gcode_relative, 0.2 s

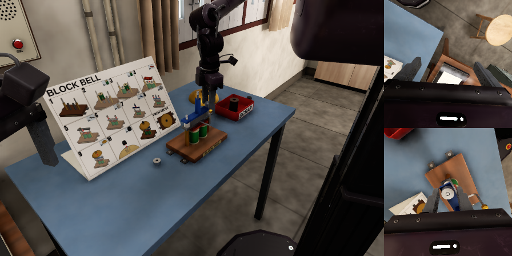R 356 -195 968, 0 0 -100, -68 73 0, 36. L 450 441 1158, 0 0 -100, 0 100 0, 110. Base. Camera 180 572 1382, 25 -79 -56, -96 -29 0

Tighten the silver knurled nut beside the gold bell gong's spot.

T1 G91 G1 X-0.4 Y0.0 Z-0.1 A0.0 B-0.2 C24.5 S35.6
